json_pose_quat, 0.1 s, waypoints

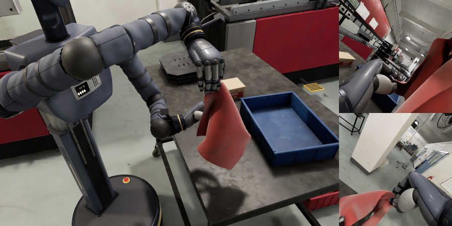R 582 76 1245, 23 -17 -96, 79 -54 29, 0, tips 17 32 123, 19 47 124, 4 45 125, -12 47 122, -27 49 109. L 577 166 1078, 99 14 -7, 11 -93 -35, 0, tips 15 -38 125, 25 -50 126, 3 -48 126, -13 -47 121, -27 -49 110. Camera 810 -461 1616, -46 64 -61, 84 54 -8
{"right": {"position": [0.582, 0.076, 1.245], "rotation": [0.133, 0.876, 0.460, 0.063], "gripper": 0.000, "thumb": [0.017, 0.032, 0.123], "index": [0.019, 0.047, 0.124], "middle": [0.004, 0.045, 0.125], "ring": [-0.012, 0.047, 0.122], "little": [-0.027, 0.049, 0.109]}, "left": {"position": [0.577, 0.166, 1.078], "rotation": [0.170, -0.727, 0.080, -0.661], "gripper": 0.000, "thumb": [0.015, -0.038, 0.125], "index": [0.025, -0.050, 0.126], "middle": [0.003, -0.048, 0.126], "ring": [-0.013, -0.047, 0.121], "little": [-0.027, -0.049, 0.110]}}

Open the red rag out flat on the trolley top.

{"right": {"position": [0.583, 0.073, 1.245], "rotation": [0.135, 0.875, 0.460, 0.062], "thumb": [0.016, 0.045, 0.119], "index": [0.019, 0.037, 0.121], "middle": [0.004, 0.041, 0.123], "little": [-0.027, 0.050, 0.109]}, "left": {"position": [0.586, 0.169, 1.080], "rotation": [0.171, -0.727, 0.122, -0.654], "thumb": [0.017, -0.062, 0.116], "index": [0.020, -0.038, 0.121], "middle": [0.004, -0.041, 0.122]}}
